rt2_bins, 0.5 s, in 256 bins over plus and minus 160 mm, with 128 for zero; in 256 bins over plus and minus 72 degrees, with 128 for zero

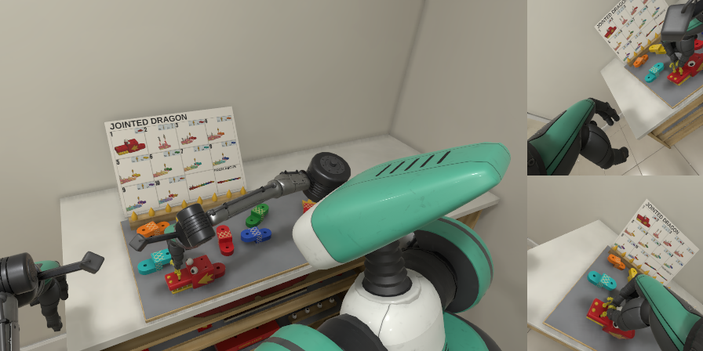R 544 153 106, 3 1 -100, 96 -28 3, 0, tips 16 41 124, 16 53 126, 6 45 62, -11 43 56, -22 42 51. L 522 404 172, 0 0 -100, -94 34 0, 49, tips 15 -15 125, 24 -79 126, 6 -78 125, -10 -40 66, -21 -39 60. Base. Camera -4 438 726, 60 -60 -53, -68 -73 6

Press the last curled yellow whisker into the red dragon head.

0 128 127 122 128 128 128 254 128 128 128 128 128 128 128 128 128 128 128 128 128 128 128 128 128 128 128 128 128 125 128 128 128 128 128 128 128 128 128 128 128 128 128 128 128 128 128 128
